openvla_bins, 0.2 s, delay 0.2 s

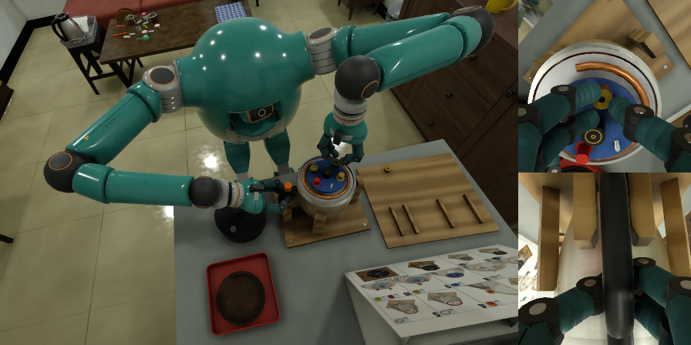R 81 71 720, 88 11 46, -18 -82 54, 0, tips 0 4 143, 12 9 146, -12 5 145. L 190 -35 646, 12 52 85, 82 43 -38, 5, tips 0 11 146, 12 -11 147, -12 -11 147. Base. Camera 784, -11 -53 -84

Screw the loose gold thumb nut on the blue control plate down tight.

128 128 128 128 128 128 0 128 128 128 128 128 128 128 128 128 128 127 127 122 98 81 0 128 127 127 128 128 128 128 128 128 128 128 128
